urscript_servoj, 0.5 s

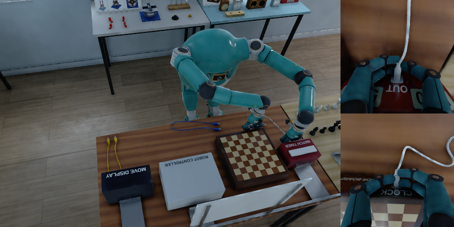R joints 127 24 -92 79 101 -76 -14, 493 94 30, 3 -1 -100, -8 100 -2, 4, tips 0 -12 129, 12 8 130, -12 9 130. L joints 97 61 -62 76 84 -89 -52, 621 269 17, 3 0 -100, -3 100 0, 0, tips 0 5 128, 12 -2 129, -12 -2 130. Torso joints 365. Base. Camera 1158 -575 1178, -60 16 -78, 23 97 2
servoj([2.2144, 0.4156, -1.6086, 1.3793, 1.7550, -1.3310, -0.2447]) # right
rq_move(247) # right
set_thumb([0.000, -0.012, 0.129]) # right
set_index([0.012, 0.008, 0.130]) # right
set_middle([-0.012, 0.009, 0.130]) # right
servoj([1.6891, 1.0693, -1.0826, 1.3285, 1.4592, -1.5496, -0.9125]) # left
rq_move(255) # left
set_thumb([0.000, 0.005, 0.128]) # left
set_index([0.012, -0.002, 0.129]) # left
set_middle([-0.012, -0.002, 0.130]) # left
set_torso([0.365])
set_base([0.000, 0.000, 0.0000])

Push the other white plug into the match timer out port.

servoj([2.2117, 0.4148, -1.6091, 1.3694, 1.7538, -1.3311, -0.2527]) # right
rq_move(255) # right
set_thumb([0.000, -0.001, 0.122]) # right
set_index([0.012, -0.001, 0.124]) # right
set_middle([-0.012, -0.001, 0.125]) # right
servoj([1.6796, 1.0643, -1.0842, 1.3234, 1.4535, -1.5388, -0.9157]) # left
set_thumb([0.000, -0.002, 0.123]) # left
set_index([0.012, 0.004, 0.126]) # left
set_middle([-0.012, 0.003, 0.126]) # left
set_base([0.000, 0.000, -0.0004])
